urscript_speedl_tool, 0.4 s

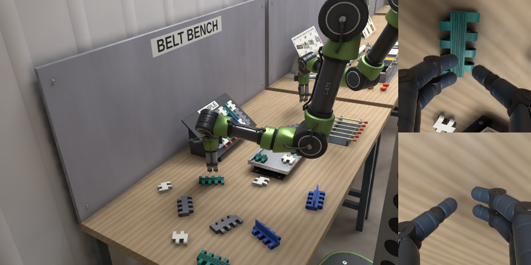R 493 750 1819, 1 100 0, 2 0 -100, 16, tips 0 -17 145, 12 16 146, -12 16 146. L -5 753 1203, 1 100 1, 7 -1 100, 16, tips 0 17 146, 12 -16 147, -12 -16 147. Base. Camera 1641, -4 45 89, 100 8 0

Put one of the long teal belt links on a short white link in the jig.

speedl(in_tool([0.000, 0.000, 0.000, 0.00, 0.00, 0.00]), a=5) # right
rq_move(222) # right
set_thumb([0.000, 0.000, 0.000]) # right
set_index([0.000, 0.000, 0.000]) # right
set_middle([0.000, 0.000, 0.000]) # right
speedl(in_tool([0.013, -0.011, 0.016, 0.00, -0.01, -0.02]), a=5) # left
rq_move(222) # left
set_thumb([0.000, 0.000, 0.000]) # left
set_index([0.000, 0.000, 0.000]) # left
set_middle([0.000, 0.000, 0.000]) # left
set_base([0.000, 0.000, 0.000])
